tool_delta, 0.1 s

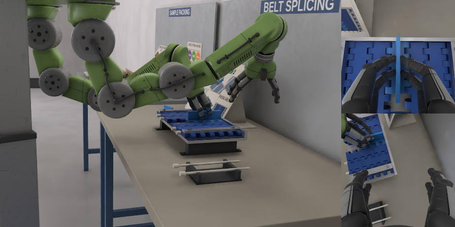R 279 217 1242, -1 87 50, 100 -1 4, 126, tips 18 -74 147, 18 74 147, -18 74 147, -18 -74 147. L 140 327 1432, 46 88 14, 28 1 -96, 3, tips 18 9 146, 18 -10 146, -18 -10 145, -18 11 145. Base. Camera 427, 1 22 97, 100 -4 0

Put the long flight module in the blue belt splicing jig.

R500500500t500500500i500500500m500500500r500500500 L501500503500500500497t499500500i500501500m500501500r500499500 B500500500
